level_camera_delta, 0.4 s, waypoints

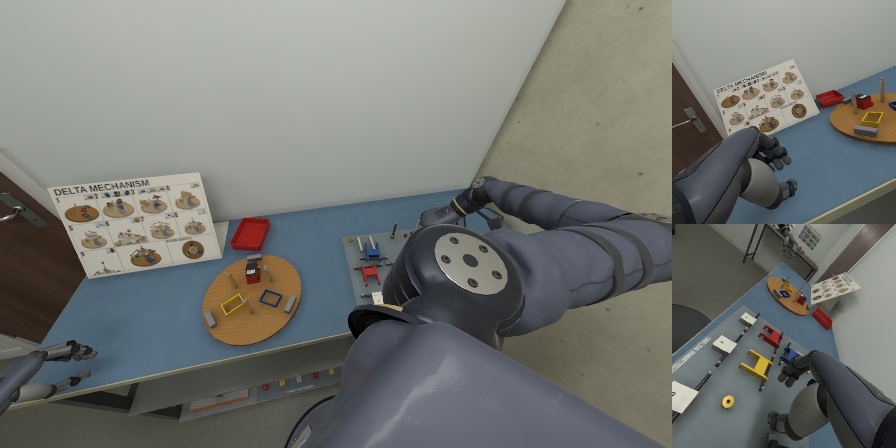R 294 558 460, -1 100 0, -100 -1 -6, 42, tips 15 18 124, 23 75 125, 6 76 126, -10 40 66, -21 39 60. L -545 561 120, 27 88 38, 19 34 -92, 20, tips 15 -30 124, 21 -64 126, 4 -64 125, -12 -65 122, -27 -67 110. Base. Head -55 46. Camera 662, 0 72 70, 100 0 0

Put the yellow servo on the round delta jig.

R598530505500470499501t500500500i500500500m500500500r500499500l500500500 L500500500500500500499t500500500i500500500m500500500r500499500l500499500 B500500500
